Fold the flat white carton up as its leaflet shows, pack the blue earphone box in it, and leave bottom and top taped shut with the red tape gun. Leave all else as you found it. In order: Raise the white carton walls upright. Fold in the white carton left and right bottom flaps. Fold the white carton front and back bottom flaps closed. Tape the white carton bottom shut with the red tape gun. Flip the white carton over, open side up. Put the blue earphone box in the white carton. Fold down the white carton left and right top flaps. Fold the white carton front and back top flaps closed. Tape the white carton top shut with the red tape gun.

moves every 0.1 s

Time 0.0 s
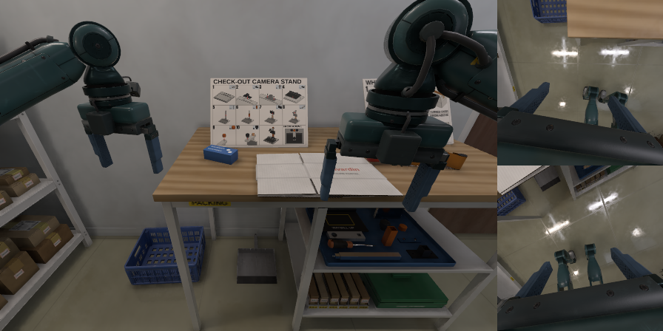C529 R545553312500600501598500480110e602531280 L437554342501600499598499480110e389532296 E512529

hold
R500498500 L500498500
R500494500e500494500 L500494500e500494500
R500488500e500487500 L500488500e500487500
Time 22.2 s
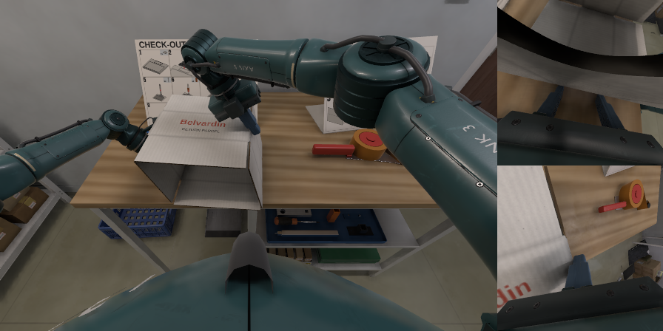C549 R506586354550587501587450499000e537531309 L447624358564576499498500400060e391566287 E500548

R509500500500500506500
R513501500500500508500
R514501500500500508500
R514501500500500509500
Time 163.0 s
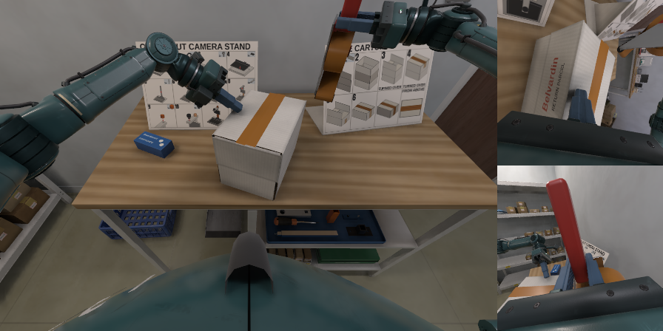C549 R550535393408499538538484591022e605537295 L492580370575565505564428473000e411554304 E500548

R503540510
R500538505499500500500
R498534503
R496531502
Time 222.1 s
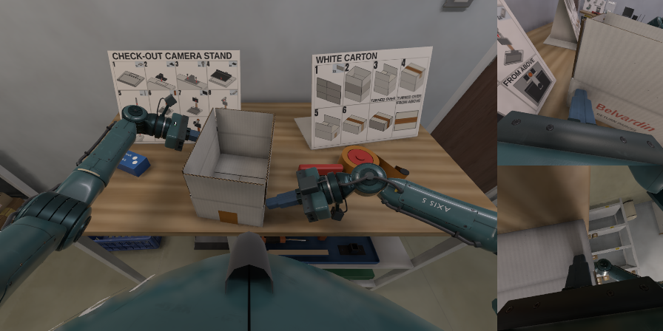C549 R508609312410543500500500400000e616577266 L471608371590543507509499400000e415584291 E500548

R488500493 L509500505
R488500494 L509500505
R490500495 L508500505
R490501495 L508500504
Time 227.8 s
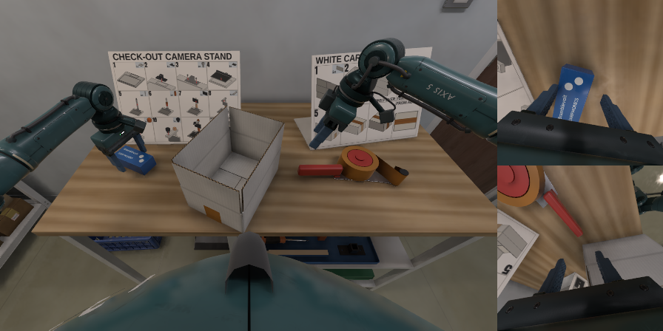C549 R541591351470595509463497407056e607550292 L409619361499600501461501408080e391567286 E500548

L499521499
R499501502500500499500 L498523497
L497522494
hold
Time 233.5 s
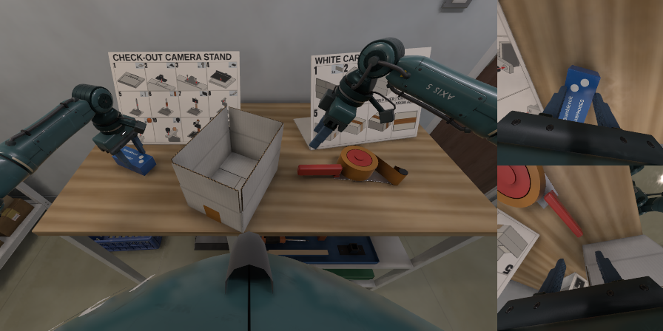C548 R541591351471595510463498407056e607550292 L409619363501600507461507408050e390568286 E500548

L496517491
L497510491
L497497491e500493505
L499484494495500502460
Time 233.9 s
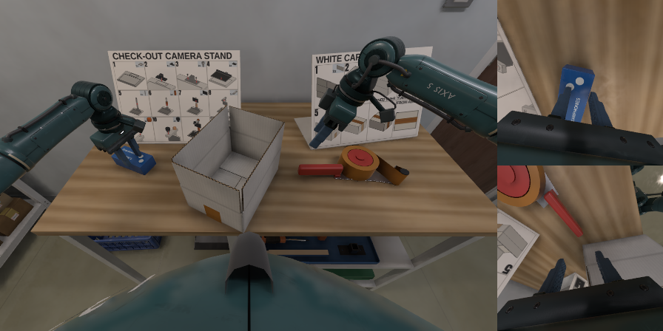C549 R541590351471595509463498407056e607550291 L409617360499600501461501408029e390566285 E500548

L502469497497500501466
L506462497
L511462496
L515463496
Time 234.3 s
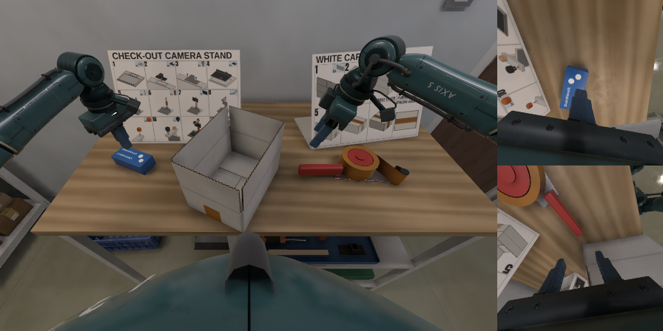C549 R541590351471595509463498407056e607550291 L412601359499600500461499408000e389561287 E500548

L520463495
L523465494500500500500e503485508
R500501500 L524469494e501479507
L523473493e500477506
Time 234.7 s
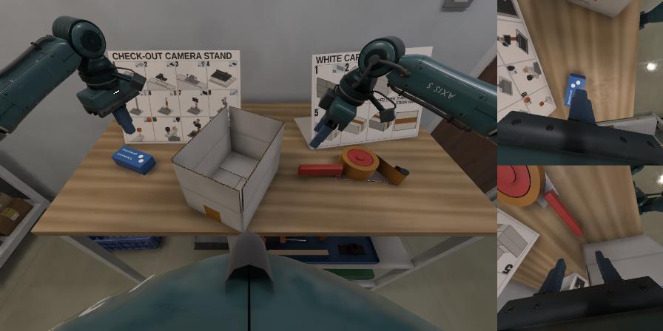C549 R541590351471595509463498407056e607550291 L422586356499600500461499408000e390554290 E500548

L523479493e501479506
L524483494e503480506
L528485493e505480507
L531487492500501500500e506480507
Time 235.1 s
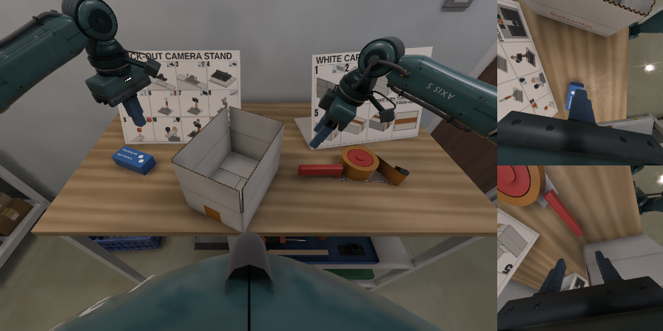C549 R541590351471595509463498407056e607550292 L434578353498600500461499408000e391544293 E500548

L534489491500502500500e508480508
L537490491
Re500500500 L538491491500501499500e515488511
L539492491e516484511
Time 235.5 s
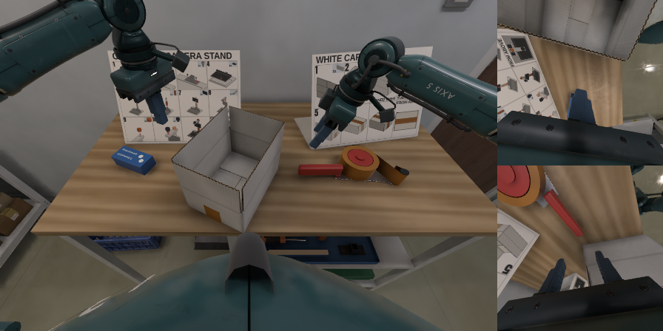C549 R541591351471595509463498407056e607550291 L450574349499600500459500409000e396538297 E500548

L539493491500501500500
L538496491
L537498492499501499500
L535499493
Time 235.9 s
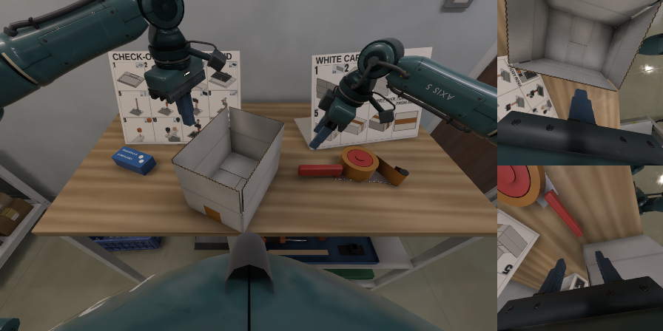C549 R541591351471595509463498407056e607550291 L467573345499600499457499410000e405535302 E500548

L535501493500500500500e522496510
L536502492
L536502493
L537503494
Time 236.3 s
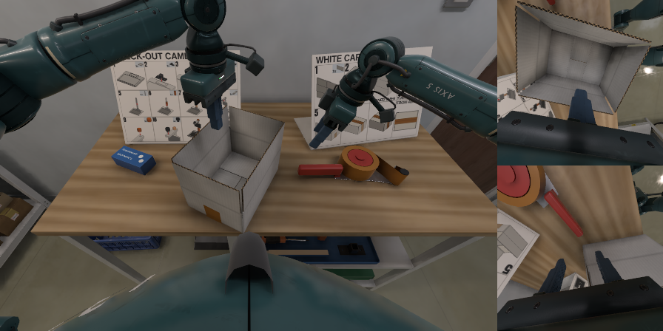C549 R541591351471595509463498407056e607550291 L483573342498600500458499409000e416534307 E500548

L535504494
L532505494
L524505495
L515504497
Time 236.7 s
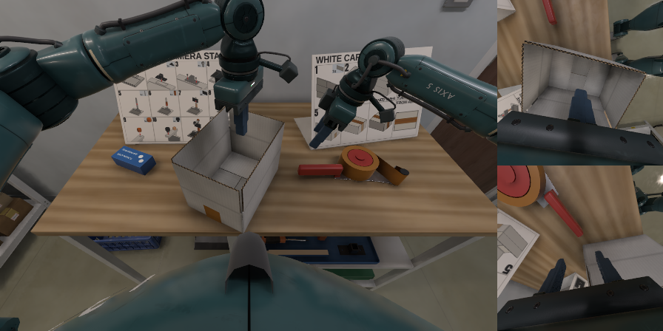C549 R541591351471595509463498407056e607550291 L496575340498600500458499409000e427534310 E500548

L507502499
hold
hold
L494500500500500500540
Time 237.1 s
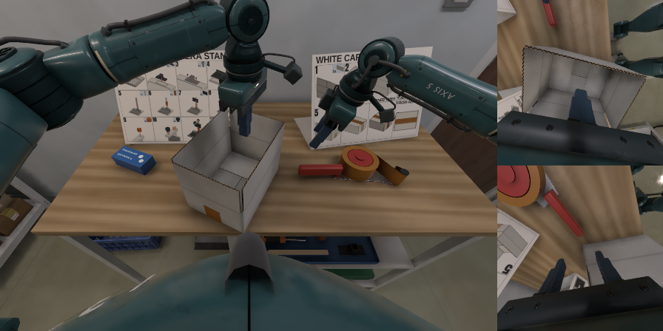C549 R541591351471595509463498407056e607550291 L497575340499600500458499409000e429535310 E500548

L488500501500500500540
L478501504500500500540
L470501506500501500540e475499494
L465500507500500500540
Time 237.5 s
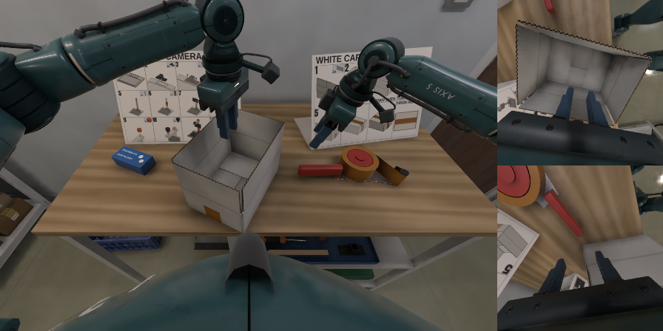C549 R541591351471595509463498407056e607550291 L486576342499600500457499410030e421535309 E500548

L464500507500500500540
L465501508500500500540
L465500508500500500540
L464500509500500500540
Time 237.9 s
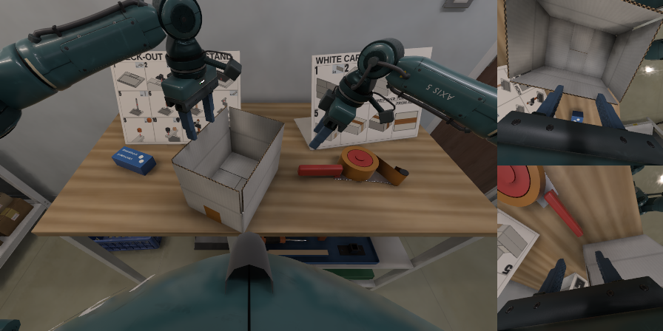C549 R541591351471595509463498407056e607550291 L470576345499600500457499410066e409536304 E500548

L466500509500500500540
L466500509500500500533
L465500510e482497489
Re500500500 L464502510500499501500
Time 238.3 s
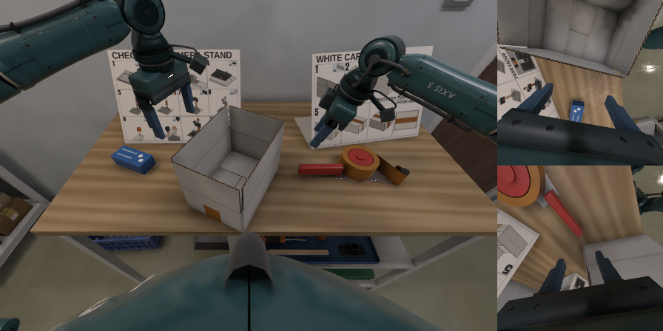C549 R541590351471595509463498407056e607549291 L454575349499600500457499410102e400535300 E500548

L463503510e483503489
L464507510500499500500
L464512510
L465511511500499500500
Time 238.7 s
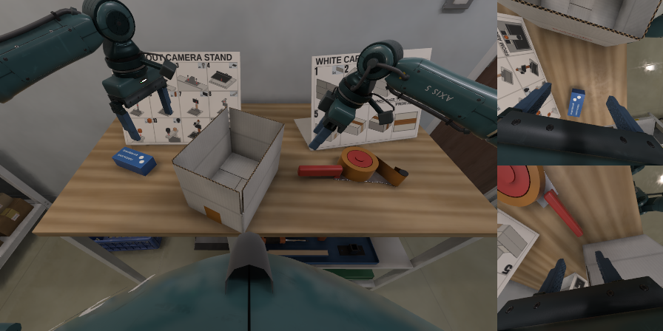C549 R541592351471595509463498407056e607550291 L438580354499600499459499409104e393539295 E500548

L466511510
L467515510
L470518509500499500500
L474518508
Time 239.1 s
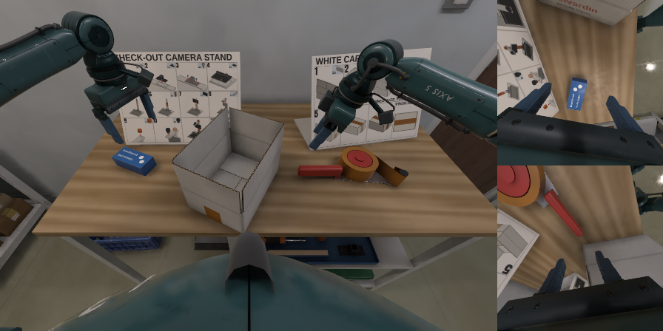C549 R541592351471595509463498407056e607550291 L424587358500600499460499408104e389542291 E500548

L478519508e495503495
L479523507
L480527507
L483533506
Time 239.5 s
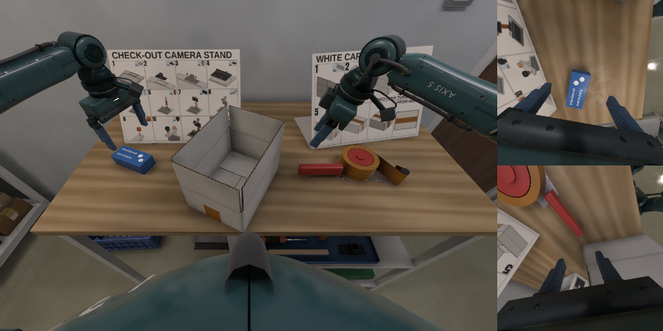C549 R541590351471595509463498407056e607549292 L415597361499600499460499408104e388543290 E500548

L487536504
L493535503
L498531501
L500523500
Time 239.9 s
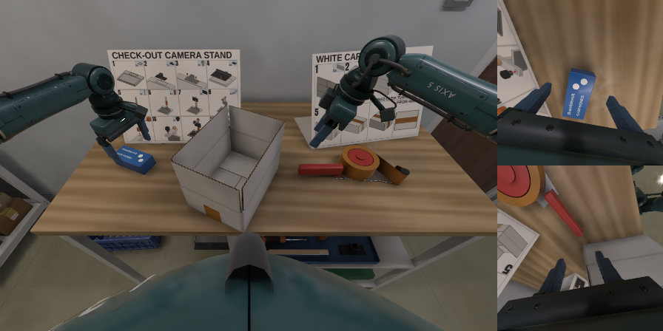C549 R541590351471595509463498407056e607549291 L413611362499600499460499408104e389549290 E500548

L500515500501499500500
L500507500
L500502500
hold
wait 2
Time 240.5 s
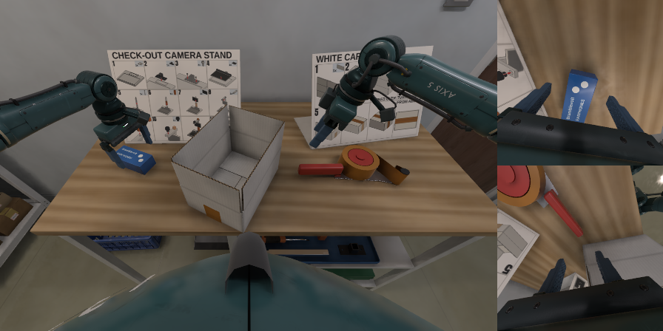C549 R541590351471595509463498407056e607549292 L413614362499600500461500408104e389551290 E500548

L500503500
L500506500
L500510500
L500511499
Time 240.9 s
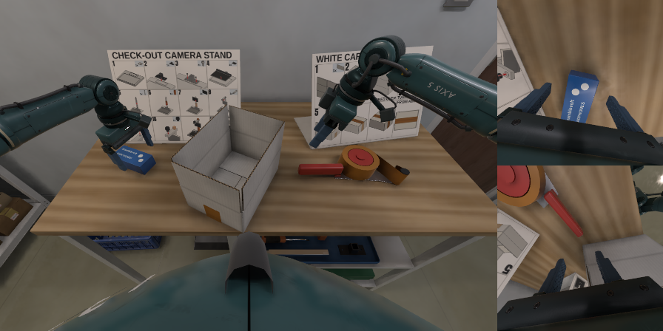C549 R541590351471595509463498407056e607549292 L413617362499600500461500408104e389552290 E500548

L500510499
L500508500
hold
hold
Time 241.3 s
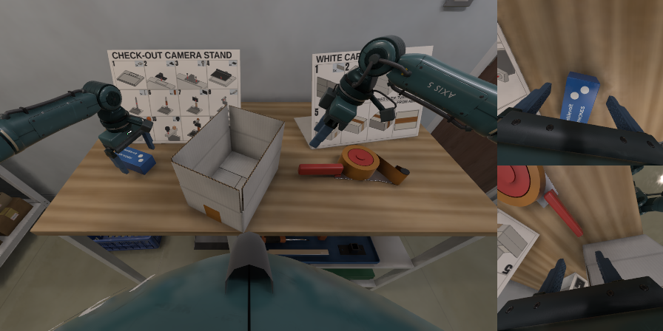C549 R541590351471595509463498407056e607549291 L413620362499600500461500408104e390553290 E500548

hold
L500502500
L500505500
L500508500
L501510500e502500501
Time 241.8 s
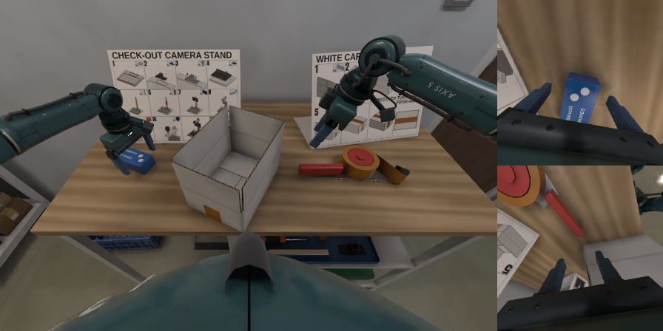C549 R541590351471595509463498407056e607549292 L413622362499600500461500408104e390554290 E500548

L501509500
L500505500
L500503500
hold
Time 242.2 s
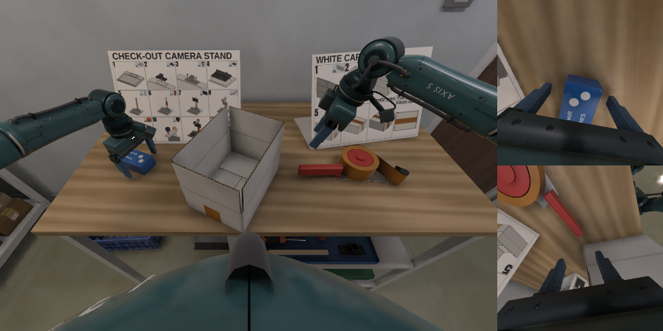C549 R541591351471595509463498407056e607550291 L413625362499600500461500408104e391555290 E500548

hold
hold
L500500500500500500460
L500500500500500500460
L500500500500500500460
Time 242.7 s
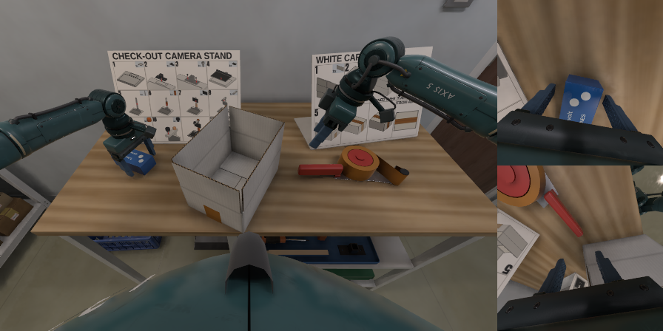C549 R541591351471595509463498407056e607550291 L413625362499600500461500408085e391555290 E500548

L500500500500500500460
L500500500500500500460
L500500500500500500460
L500500500500500500460
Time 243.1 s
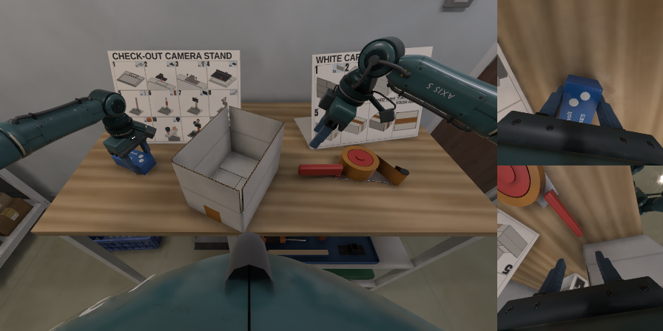C549 R541591351471595509463498407056e607550291 L413625362499600500461500408055e391555290 E500548

L500500500500500500490
L500500500500500500490
L500500500500500500490
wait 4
L499495500
L499488500
L500478500
